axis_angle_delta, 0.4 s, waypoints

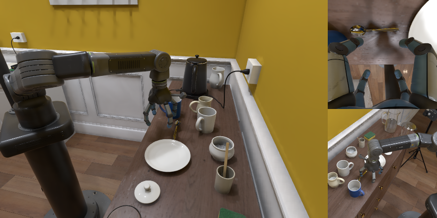R 472 -321 70, 3 -2 -100, -100 1 -3, 111, tips 0 -66 147, 61 0 147, 0 61 147, -60 0 147. Camera 120 -894 500, 47 73 -50, 84 -54 0

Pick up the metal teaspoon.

position: 2.8 -0.8 0.4; rotation: -0.02 -0.03 1.00 37.7; gripper: 8.0; thumb: 0.0 1.3 0.0; index: -1.9 0.0 0.0; middle: 0.0 -1.9 0.0; ring: 1.9 0.0 0.0
